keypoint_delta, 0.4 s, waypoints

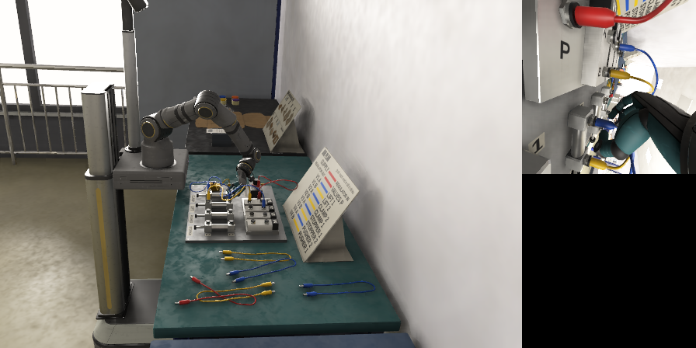R -87 763 1573, -70 62 -36, 38 -11 -92, 13, tips 14 21 91, 15 58 91, 6 36 62. Base. Camera 832, 2 39 92, 100 -6 0

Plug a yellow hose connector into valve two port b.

R519402526529532516533533508t500500501i500500500m500500500 B500500500
